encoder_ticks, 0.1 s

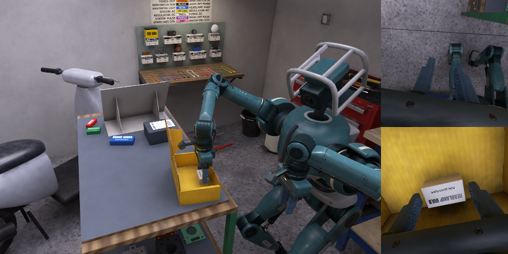R joints 120 25 -117 94 -63 77 -110, 467 -97 900, 0 0 -100, -17 -99 0, 74. L joints 137 60 -108 121 -59 98 -130, 339 242 997, 0 0 -100, -16 -99 0, 30. Torso joints 256. Base. Camera 822 690 1596, -31 -82 -49, -94 35 1
3416,2329,722,3121,1331,2919,794,74,3603,2728,818,3419,1376,3164,568,30,256,0,0,2048

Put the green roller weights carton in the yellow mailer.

3446,2334,748,3101,1359,2969,779,74,3603,2728,818,3419,1376,3164,568,30,256,0,0,2048
